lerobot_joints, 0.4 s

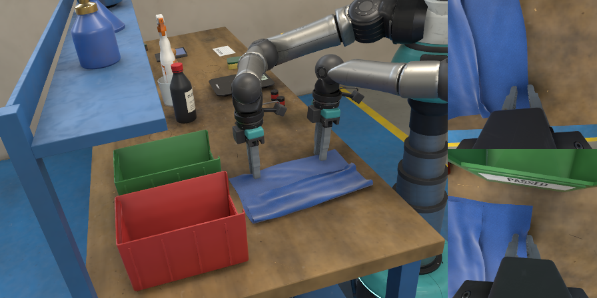R joints 55 64 -53 95 76 -95 68, 403 -342 13, 0 0 -100, -68 -74 0, 15. L joints 82 -18 -95 86 -103 84 -118, 267 -220 14, 8 -8 -99, -68 -73 0, 21. Torso joints 253. Camera 1175 119 622, -70 -50 -51, -52 85 -12
{"right_j1.pos": 54.6, "right_j2.pos": 64.1, "right_j3.pos": -53.2, "right_j4.pos": 94.7, "right_j5.pos": 75.7, "right_j6.pos": -95.4, "right_j7.pos": 67.7, "right_grip.pos": 19, "left_j1.pos": 82.4, "left_j2.pos": -17.6, "left_j3.pos": -94.7, "left_j4.pos": 86.0, "left_j5.pos": -102.8, "left_j6.pos": 84.0, "left_j7.pos": -118.4, "left_grip.pos": 26, "t1.pos": 253.3}

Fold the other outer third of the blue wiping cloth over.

{"right_j1.pos": 54.4, "right_j2.pos": 64.0, "right_j3.pos": -53.3, "right_j4.pos": 94.4, "right_j5.pos": 75.7, "right_j6.pos": -95.2, "right_j7.pos": 67.5, "right_grip.pos": 19, "left_j1.pos": 82.2, "left_j2.pos": -17.7, "left_j3.pos": -95.0, "left_j4.pos": 85.8, "left_j5.pos": -102.9, "left_j6.pos": 83.8, "left_j7.pos": -118.5, "left_grip.pos": 19, "t1.pos": 253.0}
